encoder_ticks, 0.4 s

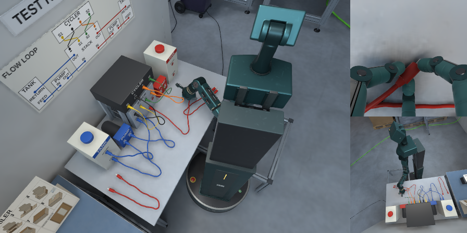R joints -49 4 107 24 -86 96, 341 312 838, 42 7 -91, 58 -79 21, 20, tips 0 -15 151, 20 12 152, -14 8 151. Torso joints 705. Base. Camera -508 115 2055, 47 18 -86, 25 -97 -6
1488,2096,3260,2323,1069,3142,20,0,-15,151,20,12,152,-14,8,151,705,0,0,2048

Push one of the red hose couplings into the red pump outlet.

1359,1979,3291,2112,1329,3147,3,0,-11,149,12,7,149,-8,5,148,705,0,0,2048
